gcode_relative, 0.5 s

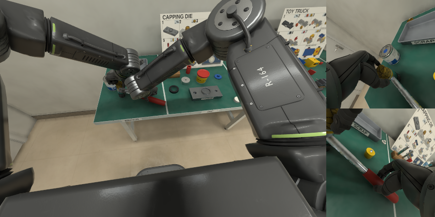R 496 18 35, 0 0 -100, 92 -40 0, 19, tips 12 22 104, 19 54 106, 6 54 105, -9 36 47, -18 35 43. L 548 156 96, 5 13 -99, -56 -82 -13, 23, tips 13 -14 105, 13 -64 105, 6 -37 62, -8 -34 54, -18 -33 50. Base. Camera 123 -9 489, 54 -7 -84, -13 -99 0

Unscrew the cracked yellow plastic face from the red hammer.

T1 G91 G1 X0.0 Y0.0 Z0.0 A0.0 B0.0 C0.0 S4.2
T2 G91 G1 X-1.0 Y0.6 Z-0.6 A0.2 B4.4 C-32.6 S23.8
